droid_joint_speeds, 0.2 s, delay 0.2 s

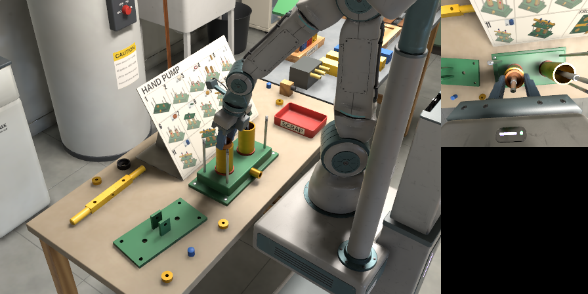R joints -30 -2 -14 144 -9 26 21, 373 73 150, 23 0 -97, 4 -100 1, 39. Torso joints 505. Base. Camera -292 920 965, 49 -62 -61, -78 -63 0

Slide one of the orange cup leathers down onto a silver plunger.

[0.00, -0.01, 0.00, 0.01, 0.01, -0.01, -0.02, 0.51, 0.000, 0.000, 0.000, 0.00]
